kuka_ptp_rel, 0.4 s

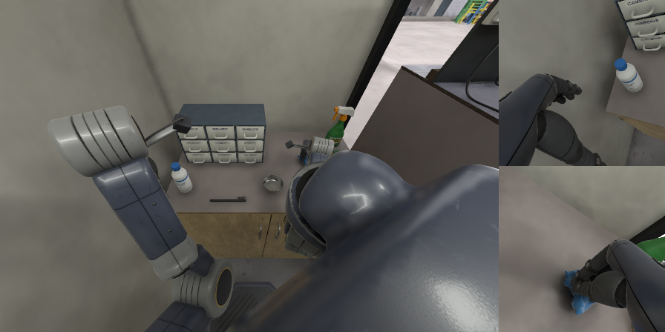R joints 75 20 -10 96 8 -71 -5, 305 -642 43, 8 -12 -99, 52 -84 14, 0, tips 16 49 124, 22 56 127, 4 51 127, -13 47 122, -27 49 110. L joints -65 63 22 98 -54 -115 7, 424 -62 281, 0 0 -100, -100 0 0, 96, tips 15 12 123, 21 -106 124, 4 -106 125, -13 -107 122, -28 -104 102. Torso joints 572. Head -45 48. Camera 88 -58 612, 47 -47 -75, -71 -71 0

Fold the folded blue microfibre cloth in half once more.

R: PTP_REL {A1 -0.18, A2 -0.77, A3 -0.05, A4 -0.41, A5 -0.39, A6 0.62, A7 0.01}
